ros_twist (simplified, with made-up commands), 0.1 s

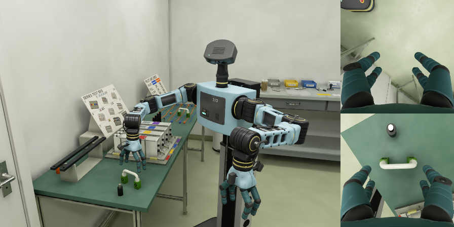R 562 -55 106, 7 2 -100, 35 -94 1, 104, tips 19 -60 132, 19 60 132, -19 60 132, -19 -60 132. L 470 536 201, 3 0 -100, 1 100 0, 69, tips 19 42 131, 19 -43 131, -19 -43 131, -19 42 131. Base. Camera 1026 1019 725, -51 -81 -30, -84 54 -1

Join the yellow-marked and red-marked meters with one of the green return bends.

right_twist: {linear: {x: 0.007, y: -0.008, z: -0.109}, angular: {x: 0.05, y: -0.03, z: 0.09}}
right_gripper: {position: 0.112}
right_thumb: {thumb_x: 0.000, thumb_y: 0.000, thumb_z: 0.000}
right_index: {index_x: 0.000, index_y: 0.000, index_z: 0.000}
right_middle: {middle_x: 0.000, middle_y: 0.000, middle_z: 0.000}
right_ring: {ring_x: 0.000, ring_y: 0.000, ring_z: 0.000}
left_twist: {linear: {x: 0.000, y: 0.000, z: 0.000}, angular: {x: 0.00, y: 0.00, z: 0.00}}
left_gripper: {position: 0.070}
left_thumb: {thumb_x: 0.000, thumb_y: 0.000, thumb_z: 0.000}
left_index: {index_x: 0.000, index_y: 0.000, index_z: 0.000}
left_middle: {middle_x: 0.000, middle_y: 0.000, middle_z: 0.000}
left_ring: {ring_x: 0.000, ring_y: 0.000, ring_z: 0.000}
cmd_vel: {linear: {x: 0.000, y: 0.000}, angular: {z: 0.00}}
